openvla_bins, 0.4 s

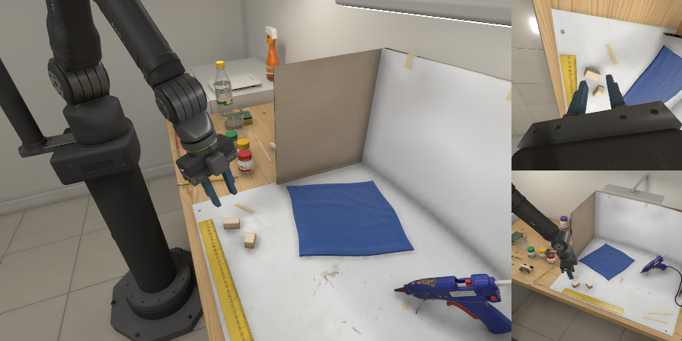R -69 53 617, 27 79 55, 73 -54 42, 35. Camera 472, -6 -82 -57

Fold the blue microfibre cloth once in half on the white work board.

200 154 93 147 184 184 74
